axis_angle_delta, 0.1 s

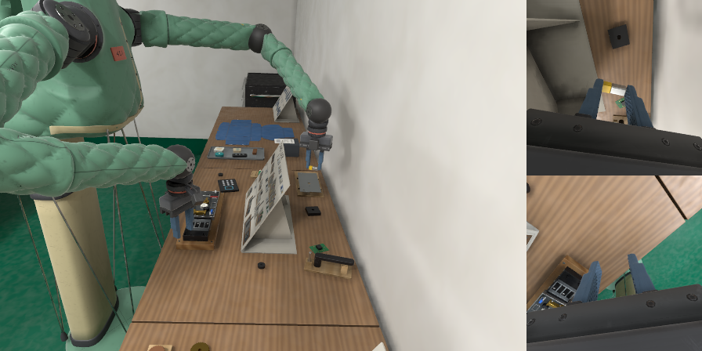R 396 -359 184, 0 0 -100, -54 -84 0, 40. L 812 9 234, 1 0 -100, 93 -36 1, 33. Base. Camera 603 -1183 745, 1 91 -42, 100 0 3

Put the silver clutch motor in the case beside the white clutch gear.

right position: 0.0 0.0 0.0
left position: -3.7 0.9 4.9; rotation: 0.00 0.04 1.00 14.0; gripper: 0.0
base: 0.0 0.0 0.0
